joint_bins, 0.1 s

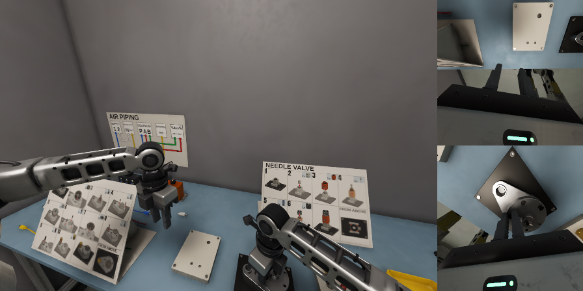R joints 63 0 -78 75 60 -94 0, 423 68 70, 0 0 -100, 95 -31 0, 9. L joints 104 86 -101 124 93 -92 38, 328 357 213, 0 0 -100, 0 -100 0, 35. Torso joints 468. Base. Camera 121 46 564, 82 47 -33, 49 -87 0

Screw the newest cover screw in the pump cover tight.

124 127 134 128 122 124 167 0 128 128 128 128 128 128 128 81 128 128 128 128
